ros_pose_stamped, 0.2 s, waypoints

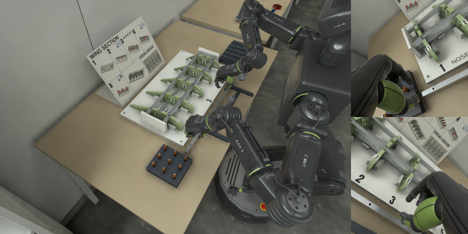R 364 5 125, 1 -1 -100, 99 -11 1, 11, tips 15 28 125, 15 65 126, 6 43 74, -10 40 66, -22 39 60. L 389 307 125, 1 0 -100, -100 9 -1, 11, tips 15 -29 124, 15 -66 125, 6 -43 74, -10 -40 66, -21 -39 60. Base. Camera 270 811 884, 24 -57 -78, -92 -39 0
right_pose: {position: {x: 0.3644, y: 0.0047, z: 0.1251}, orientation: {x: 0.744, y: 0.668, z: 0.000, w: 0.005}}
right_gripper: {position: 0.0113}
right_thumb: {thumb_x: 0.0155, thumb_y: 0.0279, thumb_z: 0.1246}
right_index: {index_x: 0.0153, index_y: 0.0652, index_z: 0.1256}
right_middle: {middle_x: 0.0064, middle_y: 0.0433, middle_z: 0.0742}
right_ring: {ring_x: -0.0102, ring_y: 0.0400, ring_z: 0.0662}
right_little: {little_x: -0.0216, little_y: 0.0389, little_z: 0.0598}
left_pose: {position: {x: 0.3894, y: 0.3074, z: 0.1253}, orientation: {x: -0.674, y: 0.738, z: -0.002, w: 0.003}}
left_gripper: {position: 0.0109}
left_thumb: {thumb_x: 0.0149, thumb_y: -0.0286, thumb_z: 0.1243}
left_index: {index_x: 0.0154, index_y: -0.0657, index_z: 0.1253}
left_middle: {middle_x: 0.0063, middle_y: -0.0432, middle_z: 0.0739}
left_ring: {ring_x: -0.0095, ring_y: -0.0399, ring_z: 0.0657}
left_little: {little_x: -0.0209, little_y: -0.0392, little_z: 0.0595}
base: {forward: 0.0000, left: 0.0000, turn_left: 0.000}

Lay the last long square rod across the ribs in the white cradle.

right_pose: {position: {x: 0.3644, y: 0.0047, z: 0.1251}, orientation: {x: 0.744, y: 0.668, z: -0.001, w: 0.006}}
right_gripper: {position: 0.0111}
right_thumb: {thumb_x: 0.0156, thumb_y: 0.0272, thumb_z: 0.1241}
right_index: {index_x: 0.0152, index_y: 0.0649, index_z: 0.1256}
right_middle: {middle_x: 0.0064, middle_y: 0.0435, middle_z: 0.0736}
right_ring: {ring_x: -0.0102, ring_y: 0.0400, ring_z: 0.0659}
right_little: {little_x: -0.0214, little_y: 0.0390, little_z: 0.0594}
left_pose: {position: {x: 0.3895, y: 0.3088, z: 0.1249}, orientation: {x: -0.675, y: 0.738, z: -0.003, w: 0.002}}
left_gripper: {position: 0.0106}
left_thumb: {thumb_x: 0.0150, thumb_y: -0.0278, thumb_z: 0.1243}
left_index: {index_x: 0.0154, index_y: -0.0648, index_z: 0.1252}
left_middle: {middle_x: 0.0063, middle_y: -0.0433, middle_z: 0.0738}
left_ring: {ring_x: -0.0096, ring_y: -0.0398, ring_z: 0.0656}
left_little: {little_x: -0.0213, little_y: -0.0391, little_z: 0.0589}
base: {forward: -0.0085, left: -0.0760, turn_left: -0.040}
